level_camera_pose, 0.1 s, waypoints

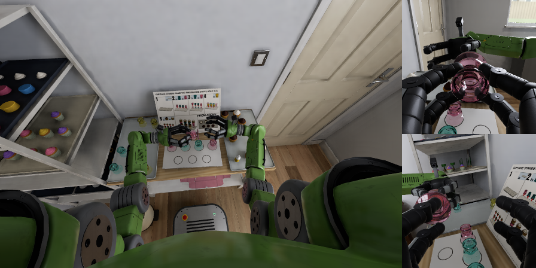R 37 572 423, -99 -3 13, 13 13 98, 66, tips 18 -41 146, 18 41 147, -18 41 147, -18 -41 147. L -63 572 367, 100 0 9, 9 0 -100, 17, tips 18 18 145, 18 -15 146, -18 -14 146, -18 17 146. Base. Camera 813, 0 84 55, 100 0 0
R509643356401497513513513598066t500500500i500500500m500500500r500500500 L484643342600500509509500400017t500500500i500500500m500500500r500500500 B500500500

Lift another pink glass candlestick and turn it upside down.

R508643346400499496496503600067t500499500r500499500 L484643342600501510510500400002t500491496i501521490m501515494r501480492
